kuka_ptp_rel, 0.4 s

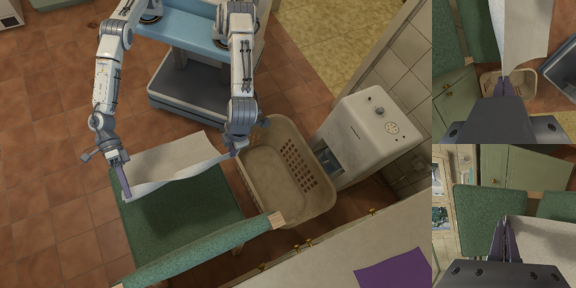R joints -14 70 48 -74 -31 -28, 1023 126 742, 68 69 -26, -19 -19 -96, 3. L joints 21 44 57 1 80 -66, 789 378 783, 0 -1 -100, -71 -71 1, 2. Torso joints 429. Camera 1167 431 1606, -42 -12 -90, -36 93 4

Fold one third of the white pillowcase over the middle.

R: PTP_REL {A1 -0.02, A2 7.82, A3 -5.51, A4 3.50, A5 -0.79, A6 -4.12}
R: GRIP(0.1)
L: PTP_REL {A1 -0.01, A2 2.49, A3 6.41, A4 0.02, A5 -8.92, A6 -0.05}
L: GRIP(0.0)
